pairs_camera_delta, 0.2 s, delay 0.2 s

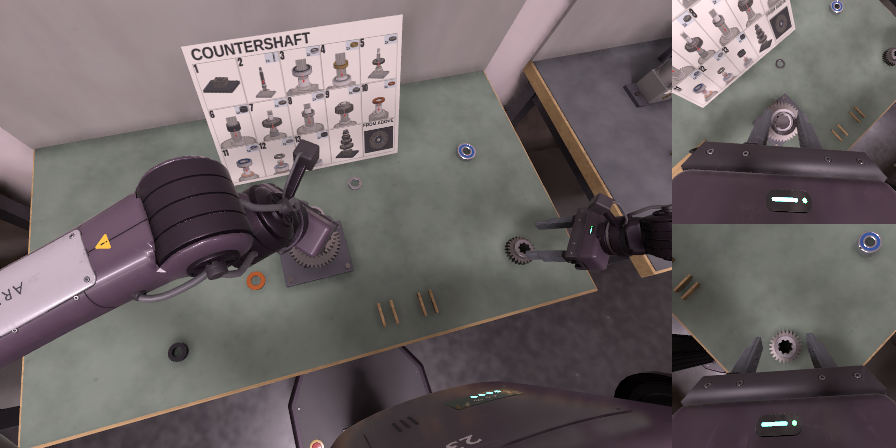R 422 33 699, -48 8 87, 46 -83 33, 63. L -36 -15 536, 23 -9 97, 84 52 -15, 36. Base. Camera 1577, 5 -35 -94

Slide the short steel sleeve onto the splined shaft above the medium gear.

R: position x=+0 y=+0 z=+0 rotation rx=+0.0 ry=-0.1 rz=+0.0 | L: position x=-1 y=+7 z=+21 rotation rx=+0.1 ry=+0.0 rz=+0.0 grip=-10 | base forward=+0 left=+0 turn_left=+0.0
